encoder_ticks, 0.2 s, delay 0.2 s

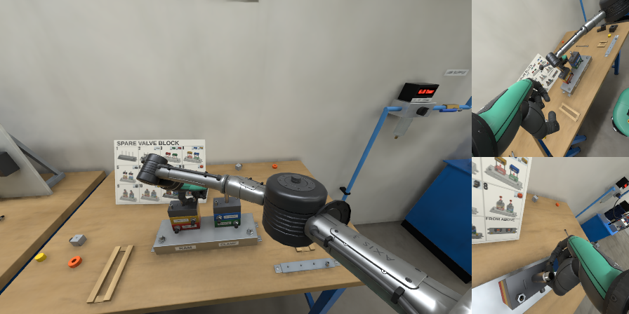R joints 81 -13 -87 51 43 -102 112, 545 81 165, 0 0 -100, 63 -77 0, 1, tips 18 35 107, 19 55 108, 7 45 62, -10 43 56, -22 42 51. L joints 6 70 54 132 108 -109 10, 271 328 446, 0 0 -100, -86 51 0, 12, tips 17 -28 106, 17 -67 108, 6 -44 74, -10 -40 66, -21 -39 59. Torso joints 320. Base. Camera 115 -11 600, 85 -10 -52, -11 -99 1
2966,1904,1060,2632,2536,885,3320,1,18,35,107,19,55,108,7,45,62,-10,43,56,-22,42,51,2117,2840,2664,3545,3274,809,2156,12,17,-28,106,17,-67,108,6,-44,74,-10,-40,66,-21,-39,59,320,0,0,2048

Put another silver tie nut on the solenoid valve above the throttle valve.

2969,1923,1054,2673,2532,896,3291,0,18,35,106,19,56,108,7,45,63,-10,43,56,-21,41,52,2117,2839,2665,3546,3274,808,2156,12,17,-28,106,17,-66,108,6,-44,75,-10,-40,65,-21,-39,59,320,0,0,2048
